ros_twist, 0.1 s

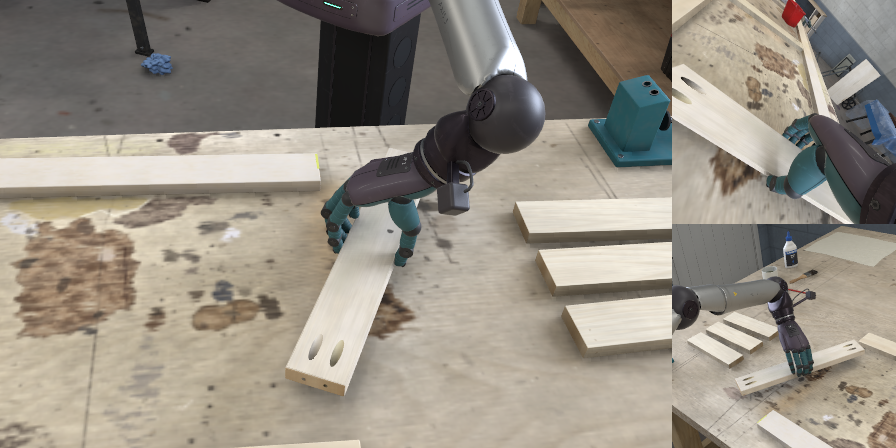R 525 424 931, 0 0 -100, 35 -94 0, 57, tips 16 11 124, 20 83 125, 4 83 125, -13 83 121, -27 79 109. Camera 1087 746 1545, -62 -41 -67, -60 80 6

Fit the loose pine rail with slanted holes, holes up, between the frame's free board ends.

twist: {linear: {x: 0.000, y: -0.002, z: 0.004}, angular: {x: 0.00, y: 0.00, z: 0.00}}
gripper: {position: 0.043}
thumb: {thumb_x: 0.000, thumb_y: 0.000, thumb_z: 0.000}
index: {index_x: 0.000, index_y: 0.000, index_z: 0.000}
middle: {middle_x: 0.000, middle_y: 0.000, middle_z: 0.000}
ring: {ring_x: 0.000, ring_y: 0.000, ring_z: 0.000}
little: {little_x: 0.000, little_y: 0.000, little_z: 0.000}
